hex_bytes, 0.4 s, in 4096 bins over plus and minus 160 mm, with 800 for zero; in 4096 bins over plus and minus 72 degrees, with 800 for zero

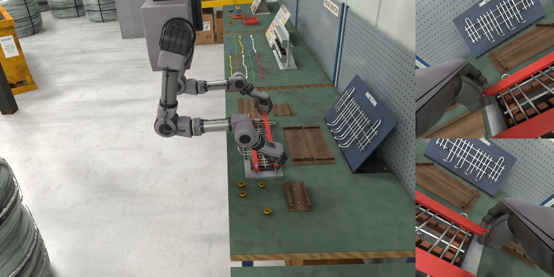R 223 890 1222, 14 98 14, 99 -14 -3, 15, tips 15 31 124, 22 62 125, 5 62 125, -12 42 56, -28 40 51. L 236 891 1674, 14 98 -14, -99 14 3, 15, tips 15 -32 124, 22 -62 125, 5 -62 125, -12 -42 56, -28 -40 52. Base. Camera 955, -4 52 85, 100 7 0

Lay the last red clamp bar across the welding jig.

7F07EA87E800800800FDC8008008008008008008008008008008008008008008007E6811882800800800FF1800800800800800800800800800800800800800800800800800800
